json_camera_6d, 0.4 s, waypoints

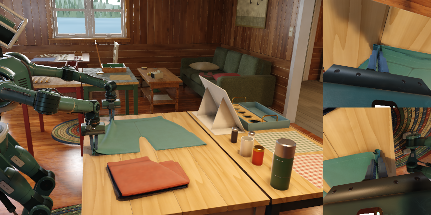R -331 194 1448, -1 95 31, -97 6 -22, 8. L -316 69 1869, -2 95 32, 97 -6 22, 6. Base. Camera 1462, 1 -95 -31
{"right": {"position": [-0.331, 0.194, 1.448], "rotation": [0.229, 0.304, -0.925, -0.973, 0.058, -0.221], "gripper": 0.008}, "left": {"position": [-0.316, 0.069, 1.869], "rotation": [-0.225, -0.312, 0.923, 0.974, -0.057, 0.218], "gripper": 0.006}, "base": [0.000, 0.000, 0.000]}

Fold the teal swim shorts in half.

{"right": {"position": [-0.350, 0.169, 1.429], "rotation": [0.222, 0.303, -0.927, -0.975, 0.055, -0.216], "gripper": 0.006}, "left": {"position": [-0.340, 0.061, 1.861], "rotation": [-0.234, -0.307, 0.923, 0.972, -0.062, 0.226], "gripper": 0.005}, "base": [0.000, 0.000, 0.000]}
